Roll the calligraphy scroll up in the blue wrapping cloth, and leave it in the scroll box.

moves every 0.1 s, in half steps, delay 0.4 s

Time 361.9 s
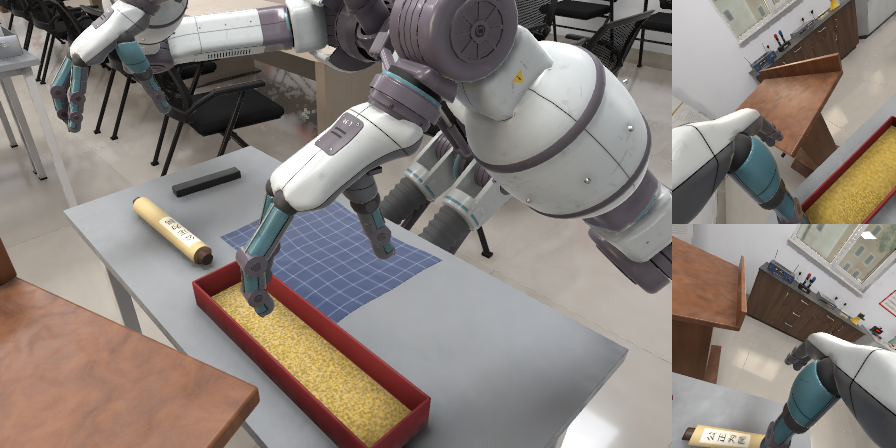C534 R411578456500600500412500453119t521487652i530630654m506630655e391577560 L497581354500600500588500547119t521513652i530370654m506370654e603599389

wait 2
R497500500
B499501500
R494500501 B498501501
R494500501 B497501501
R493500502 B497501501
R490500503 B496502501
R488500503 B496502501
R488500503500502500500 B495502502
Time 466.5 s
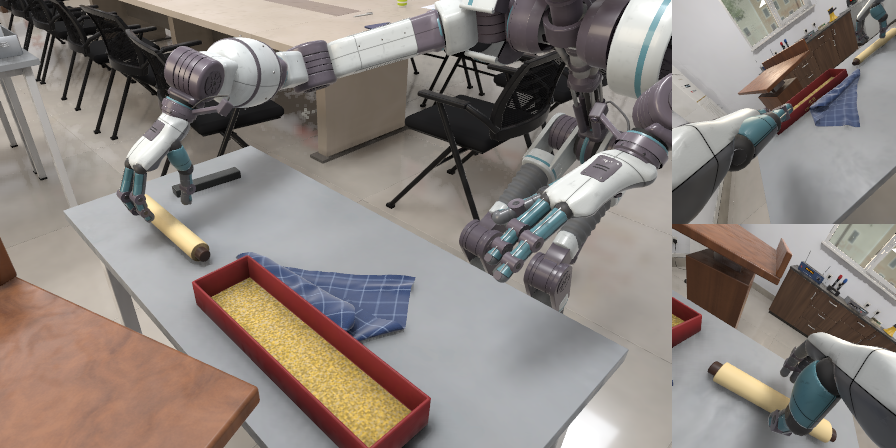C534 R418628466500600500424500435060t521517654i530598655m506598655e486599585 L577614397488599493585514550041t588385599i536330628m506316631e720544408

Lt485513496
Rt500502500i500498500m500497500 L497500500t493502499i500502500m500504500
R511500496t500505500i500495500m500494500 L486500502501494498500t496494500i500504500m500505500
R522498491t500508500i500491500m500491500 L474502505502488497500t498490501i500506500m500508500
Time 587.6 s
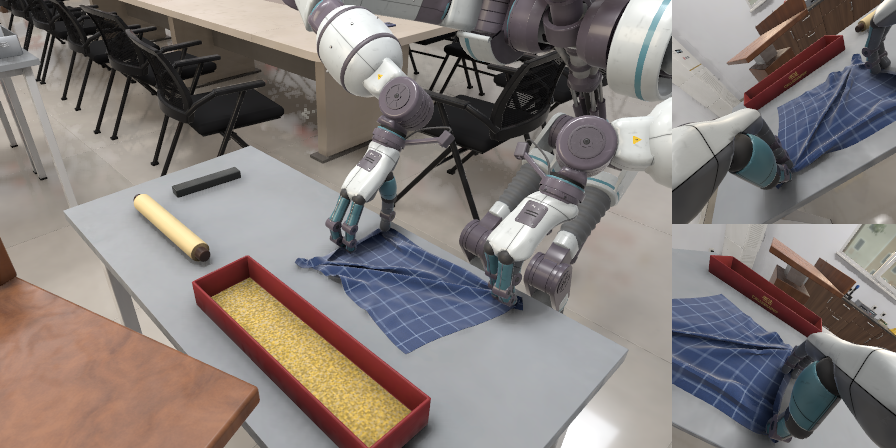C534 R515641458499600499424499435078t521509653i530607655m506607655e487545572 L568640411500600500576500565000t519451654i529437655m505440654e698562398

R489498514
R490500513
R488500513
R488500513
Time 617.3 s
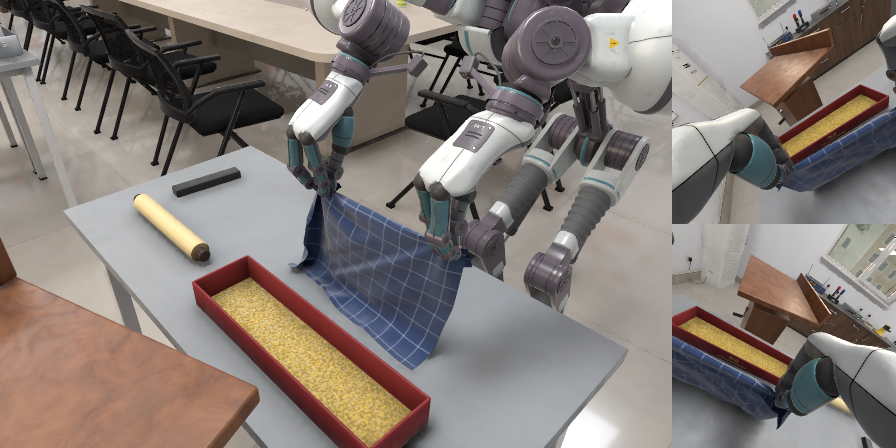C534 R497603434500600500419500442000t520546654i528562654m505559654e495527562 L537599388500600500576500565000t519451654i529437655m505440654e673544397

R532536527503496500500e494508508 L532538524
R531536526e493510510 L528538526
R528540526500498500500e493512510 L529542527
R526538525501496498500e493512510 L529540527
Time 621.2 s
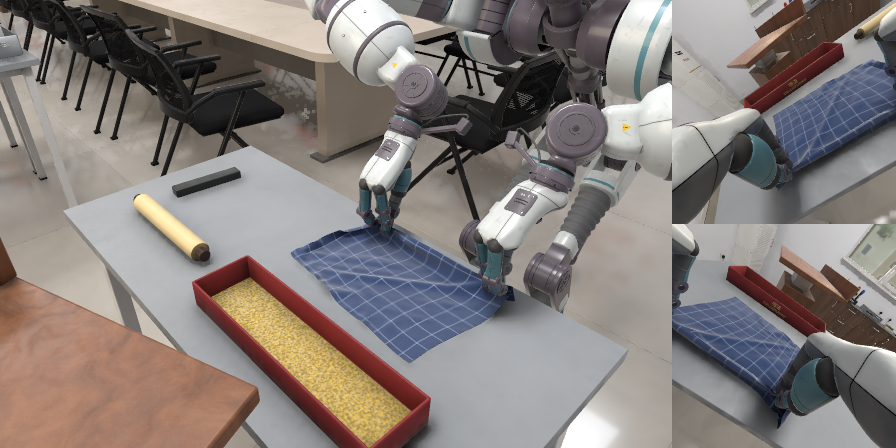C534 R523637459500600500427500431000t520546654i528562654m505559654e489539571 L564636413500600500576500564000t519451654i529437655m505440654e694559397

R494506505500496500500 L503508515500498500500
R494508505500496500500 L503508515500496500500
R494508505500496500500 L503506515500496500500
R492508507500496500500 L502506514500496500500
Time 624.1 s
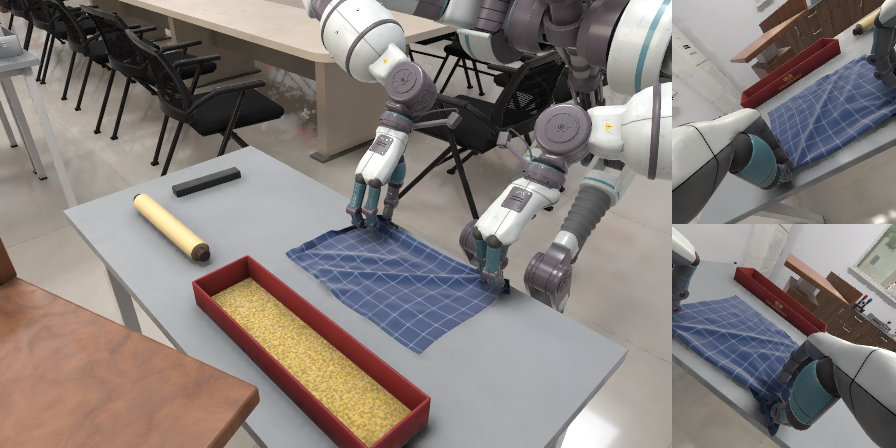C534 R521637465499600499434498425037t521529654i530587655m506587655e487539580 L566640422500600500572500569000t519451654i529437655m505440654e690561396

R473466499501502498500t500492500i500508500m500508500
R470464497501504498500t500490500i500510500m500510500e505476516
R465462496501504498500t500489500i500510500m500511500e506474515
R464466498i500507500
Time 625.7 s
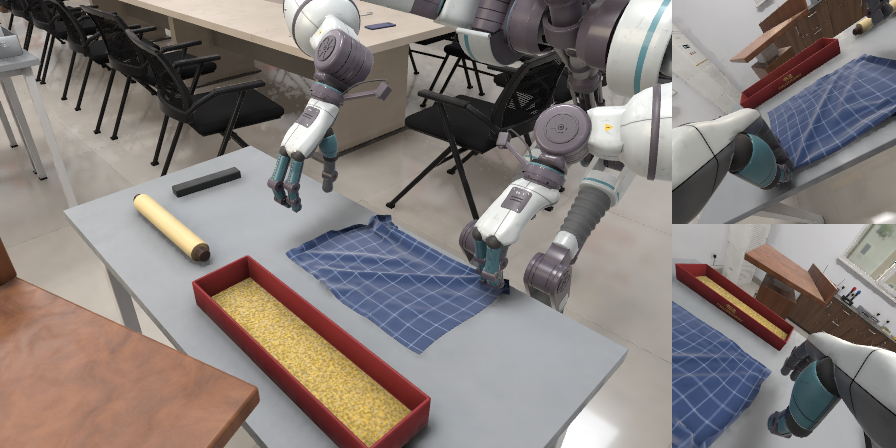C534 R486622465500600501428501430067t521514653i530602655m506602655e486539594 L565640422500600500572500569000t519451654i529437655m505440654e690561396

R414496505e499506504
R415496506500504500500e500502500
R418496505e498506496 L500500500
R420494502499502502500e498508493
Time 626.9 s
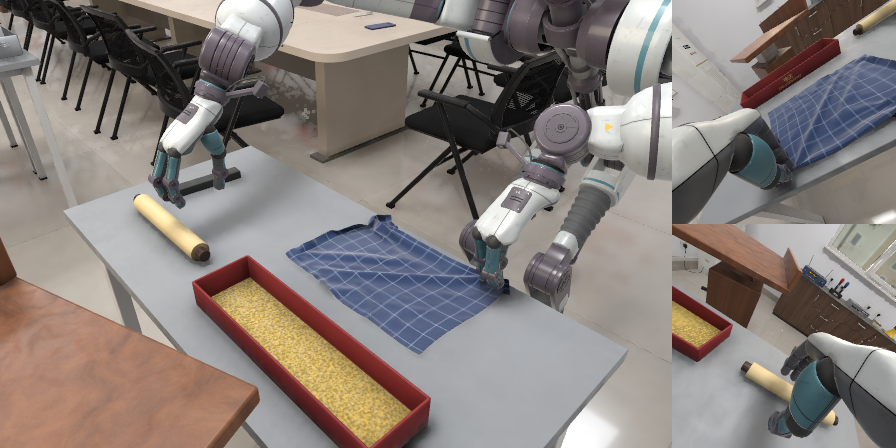C534 R431622467501600501425501434068t521514653i530602655m506602655e484547592 L565640422500600500572500569000t519451654i529437655m505440654e690561396

R472526504
R479528501
R487534500
R493536500
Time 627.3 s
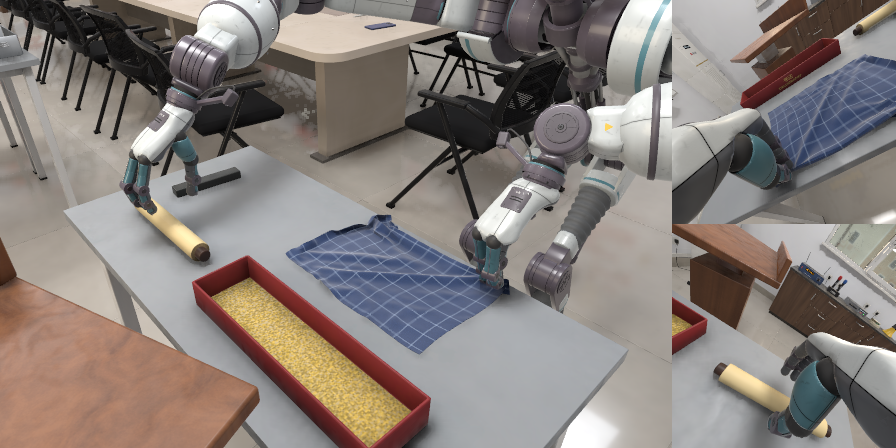C534 R420625467500600500424501435068t521514653i530602655m506602655e484549589 L565640422500600500572500569000t519451654i529437655m505440654e690561396

R496524499
hold
hold
hold
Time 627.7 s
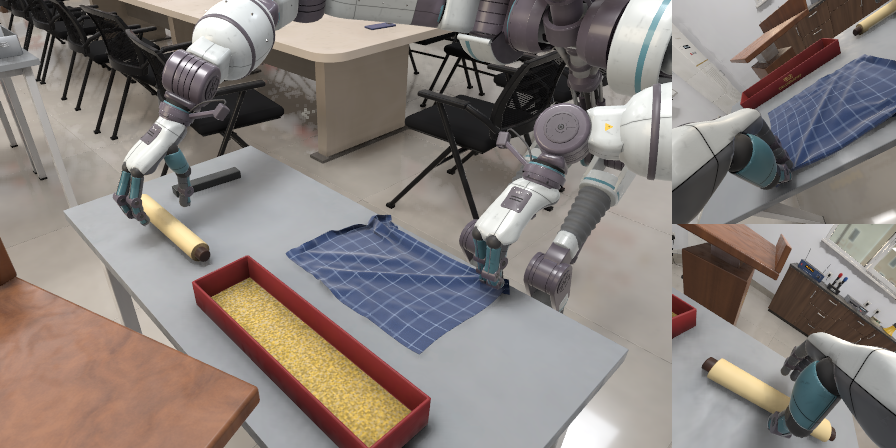C534 R416632467500600501424501435068t521514653i530602655m506602655e483554587 L565640422500600500572500569000t519451654i529437655m505440654e690561396

hold
R500508500
R500514500
R500520500
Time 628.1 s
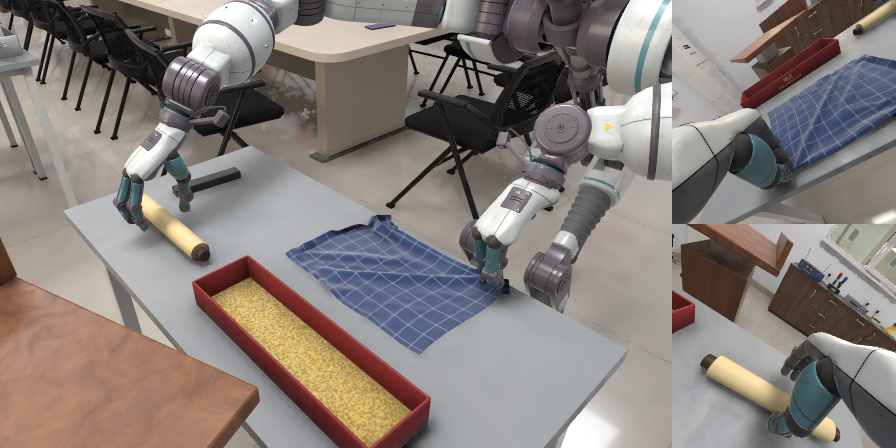C534 R416633467500600501424500435068t521514653i530602655m506602655e483555586 L565640422500600500572500569000t519451654i529437655m505440654e690561396

R500522497e501504496
R501524498e499506494
R500520500e500506497
R500516503
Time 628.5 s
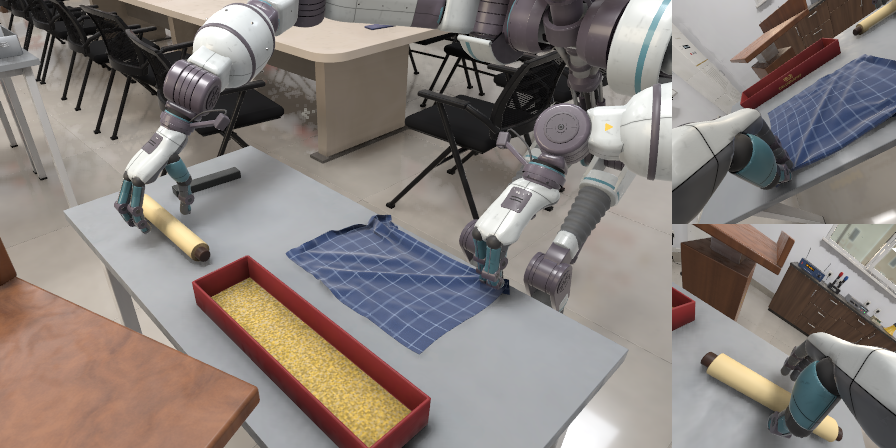C534 R416636467500600501424500436068t521514653i530602655m506602655e483557586 L565640422500600500572500569000t519451654i529437655m505440654e690561396

R499510502
R499510502
R500506500
hold
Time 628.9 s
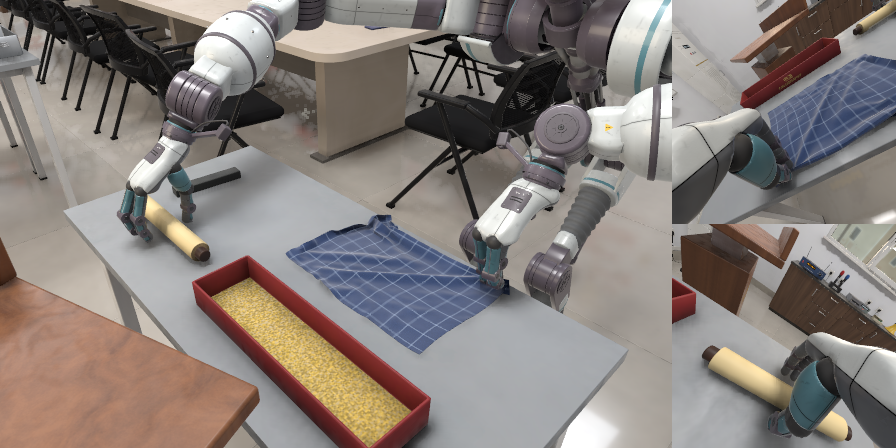C534 R416640467500600501424500435068t521514653i530602655m506602655e483558585 L565640422500600500572500569000t519451654i529437655m505440654e690561396

hold
Rt500504500i500498500m500498500
Rt500507500i500495500m500495500
R500500500m500495500
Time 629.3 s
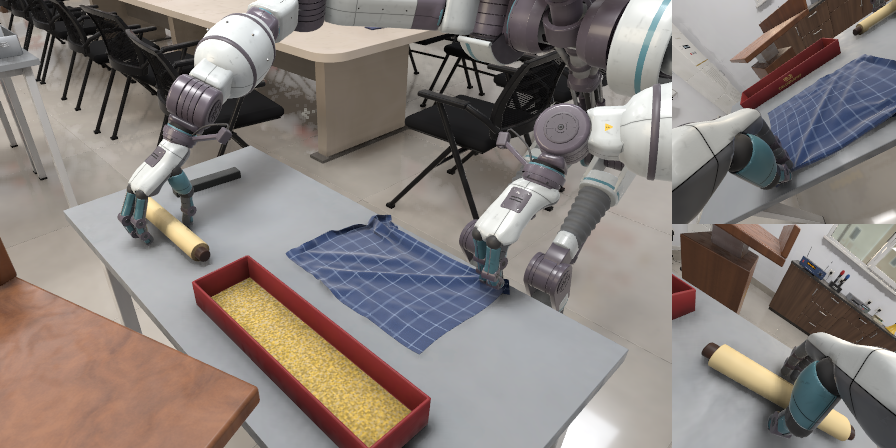C534 R416642467500600501424500435068t521514653i530602655m506602655e483558585 L565640422500600500572500569000t519451654i529437655m505440654e690561396

Rt500504500i500495500m500495500
Rt500504500i500495500m500495500
Ri500495500m500495500
Rt500504500i500495500m500495500
Rt500504500i500495500m500495500
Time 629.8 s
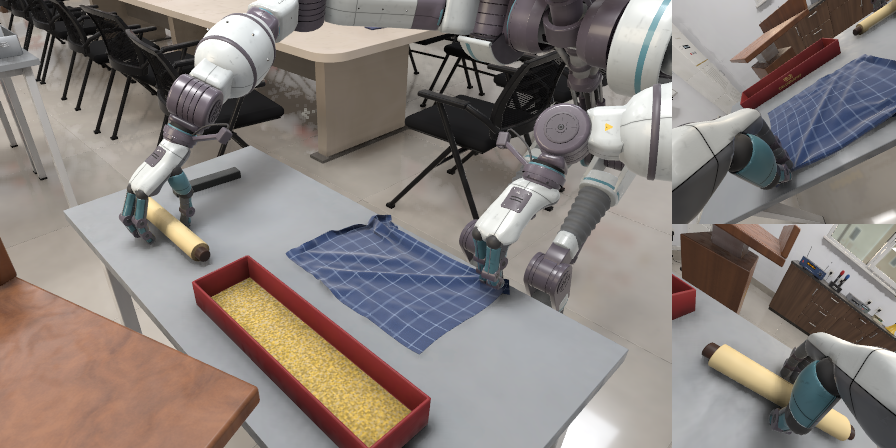C534 R416642467500600501424500435056t521521653i530597655m506597655e483558585 L565640422500600500572500569000t519451654i529437655m505440654e690561396

Rt500504500i500494500m500495500
Rt500504500i500494500m500495500
Rt500505500i500494500m500495500
R500500500t500500499i500494500m500495500
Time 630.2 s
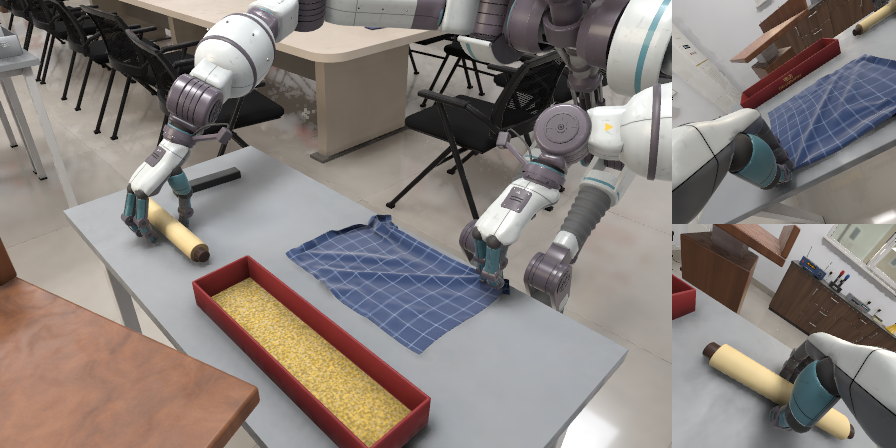C534 R416642467500600501424500435047t521524654i530591655m506591655e483558585 L565640422500600500572500569000t519451654i529437655m505440654e690561396

Ri500494500m500495500
Rt500504499i500498499m500499499
Rt501512499i500496499m500500499
R500498500t501518497i500494498m500498499
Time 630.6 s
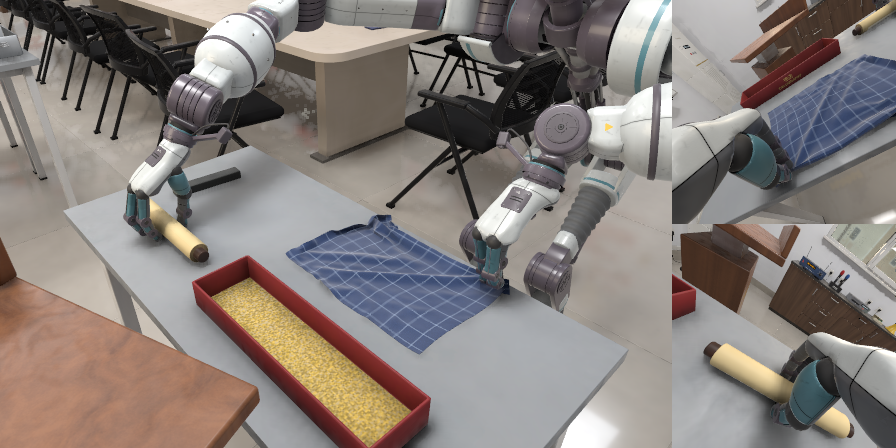C534 R416641467500600501424500435036t521528654i530584655m506585655e483558585 L565640422500600500572500569000t519451654i529437655m505440654e690561396

R500494500i500492498m500496499
R500490500t501515497i500490497m500494498
R500486500
R500484500
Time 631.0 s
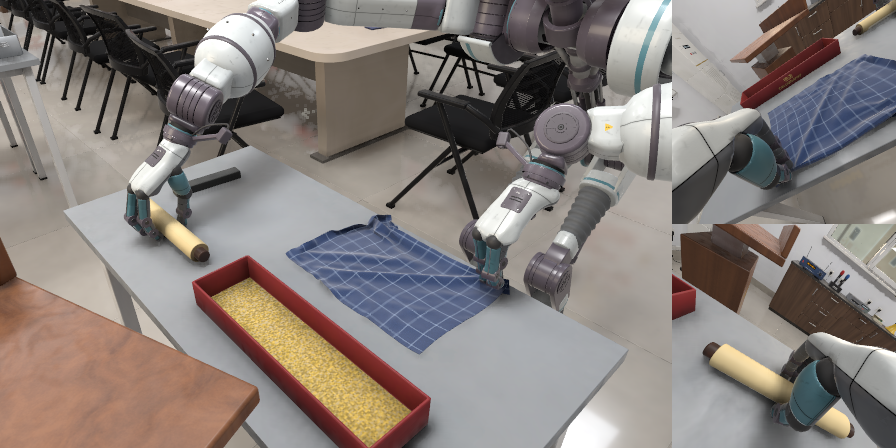C534 R416641467500600501424500435033t521530653i530583655m506584655e483558585 L565640422500600500572500569000t519451654i529437655m505440654e690561396

R500482500
R500480500
R501478498
R501476498
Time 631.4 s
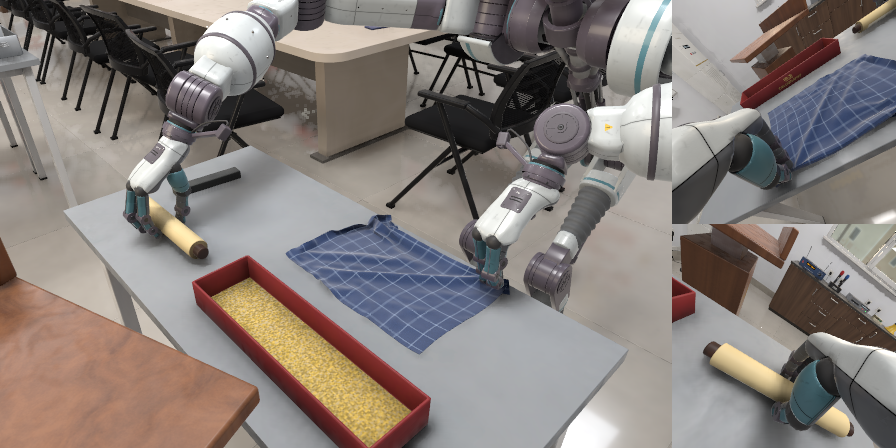C534 R416639467500600501424500435033t521530653i530583655m506584654e483557586 L565640422500600500572500569000t519451654i529437655m505440654e690561396

R501478498
R500486500
hold
hold
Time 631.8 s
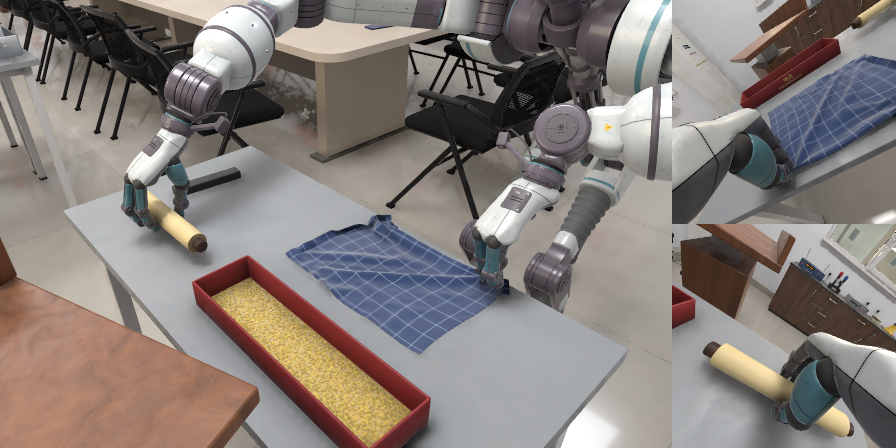C534 R416636467500600501424500435033t521530653i530583655m506584654e483556586 L565640422500600500572500569000t519451654i529437655m505440654e690561396

hold
R507488500e502488504
R513474502e503478510
R518464503e503474512
R519464505
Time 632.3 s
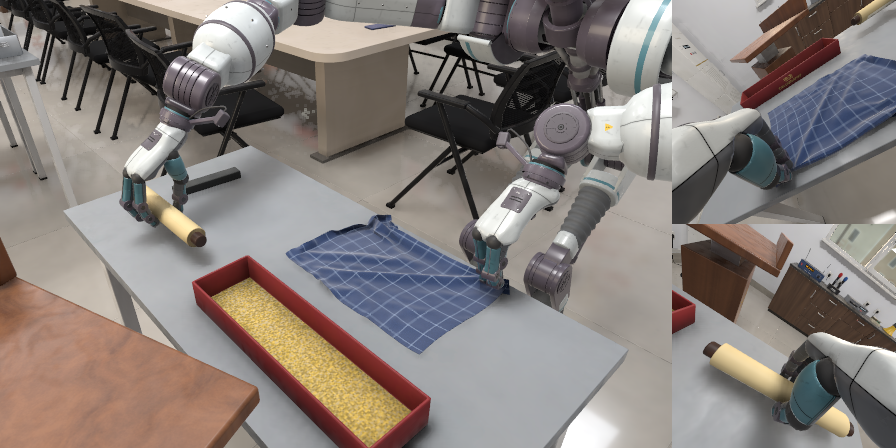C534 R416633467500600501424500435033t521530653i530583655m506584654e483555587 L565640422500600500572500569000t519451654i529437655m505440654e690561396

R520466503
R522476504
R529486502
R536488499
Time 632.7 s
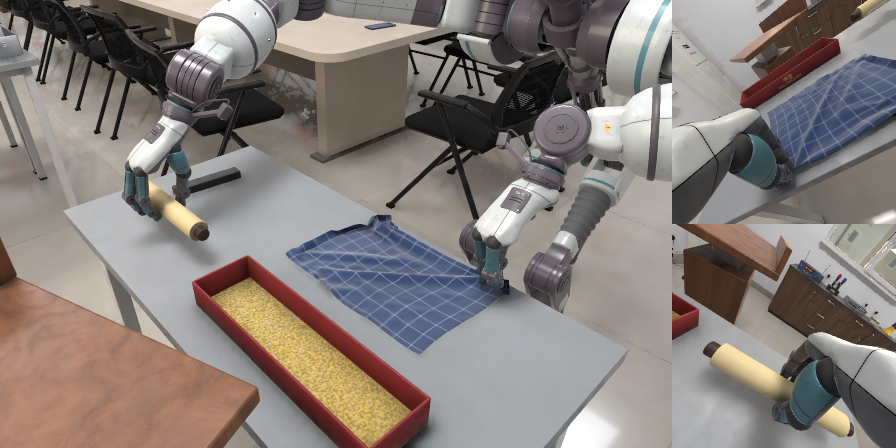C534 R419628468500600501424500435033t521530653i530583654m506584654e484551589 L565640422500600500572500569000t519451654i529437655m505440654e690561396

R540490497
R544490496
R549494492e504484505
R553494490e503482502
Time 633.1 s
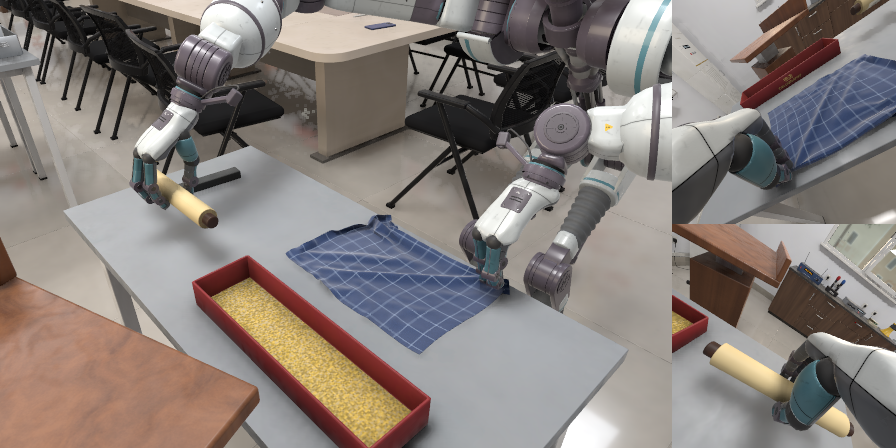C534 R424624468500600500424500436033t521530653i530583654m506584654e484548592 L565640422500600500572500569000t519451654i529437655m505440654e690561396

R558492486e503486500
R559490485e504484498
R564498486
R566492480
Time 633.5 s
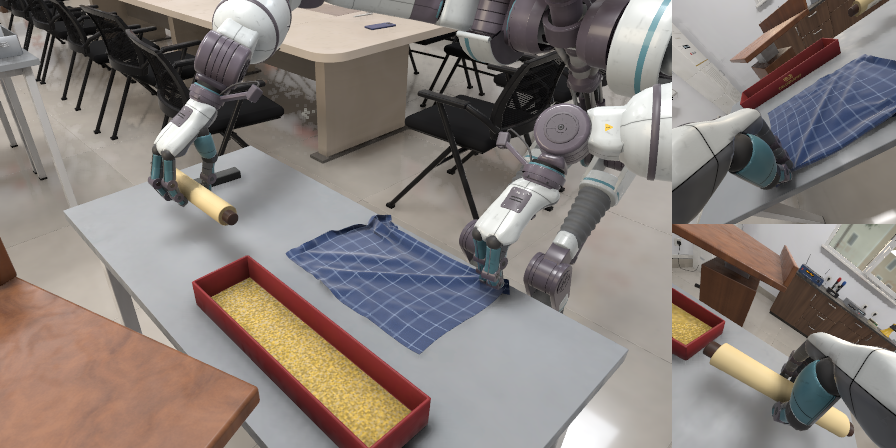C534 R432622467500600500424500436033t521530653i530582654m506584654e484546594 L565640422500600500572500569000t519451654i529437655m505440654e690561396

R570496478
R571498476e503486482
R571498473e504484478
R572496472e505484474
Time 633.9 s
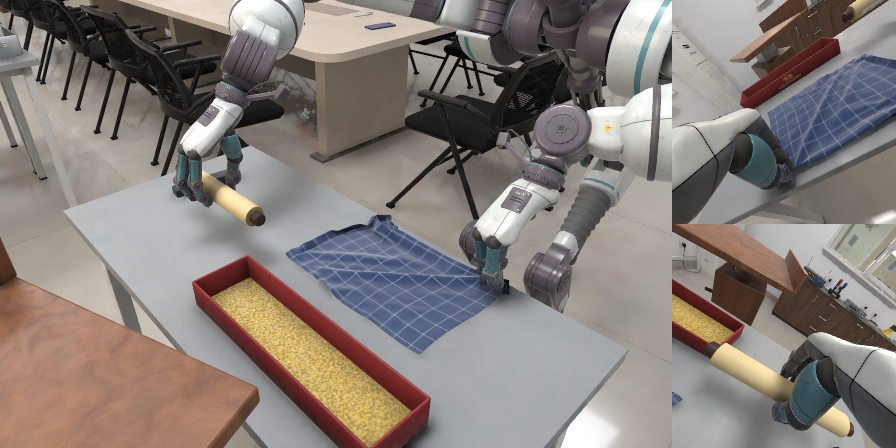C534 R447621464499600500424500436033t521530653i530582654m506584654e485543593 L565640422500600500572500569000t519451654i529437655m505440654e690562396

R569498475e504490475
R565496474e504490475
R563498473e505490471
R565500471e507488465
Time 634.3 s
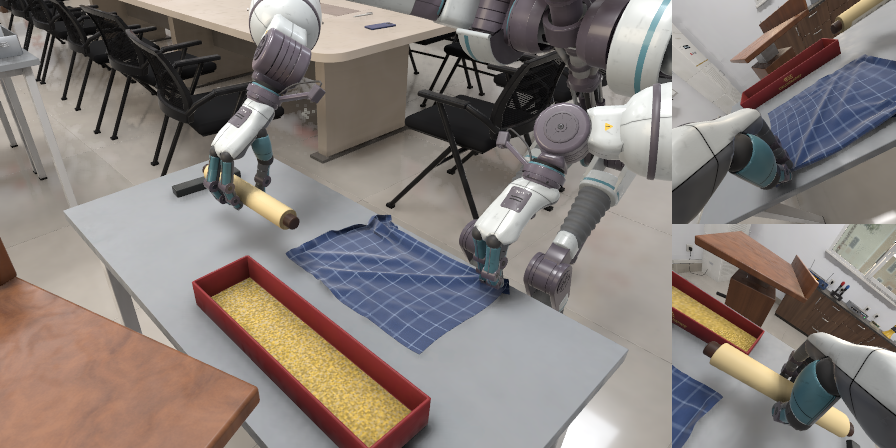C534 R461620460499600500424500436033t521530653i530582654m506584654e486541590 L565640422500600500572500569000t519451654i529437655m505440654e690561396

R565502467e507490460
R565502464e508492456
R565502464t502514497e508494456
R567500465e510492454
